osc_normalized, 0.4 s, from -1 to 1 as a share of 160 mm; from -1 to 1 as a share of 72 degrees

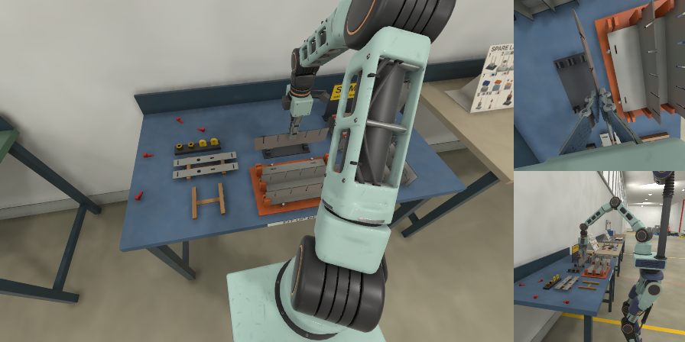R 560 -132 143, 1 -1 -100, -100 1 -1, 3. Base. Camera -8 120 729, 58 -12 -81, -20 -98 0

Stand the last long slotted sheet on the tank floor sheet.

[-0.375, 0.007, -0.042, 0.000, 0.000, 0.000, 1.00, 0.000, 0.000, 0.000]
